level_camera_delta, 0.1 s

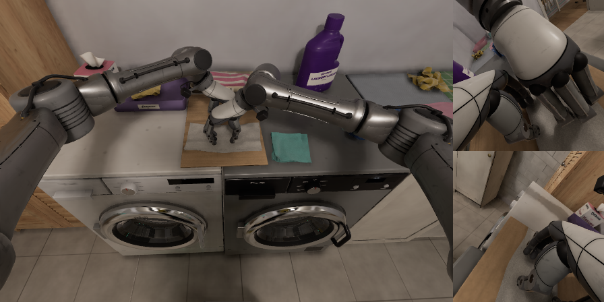R -11 513 493, 0 100 -1, -100 0 4, 41, tips 14 22 134, 25 79 135, 7 79 135, -11 80 131. L -7 511 578, -1 100 0, -100 -1 4, 41, tips 14 -22 134, 25 -79 135, 6 -79 135, -11 -80 131. Base. Head 0 49. Camera 554, 0 76 65, 100 0 0

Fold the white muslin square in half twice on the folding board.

R498515500501500501499t500500500i500499500m500500500r500500500 L500515500500500499501t500500500i500500500m500500500r500500500 B500500500
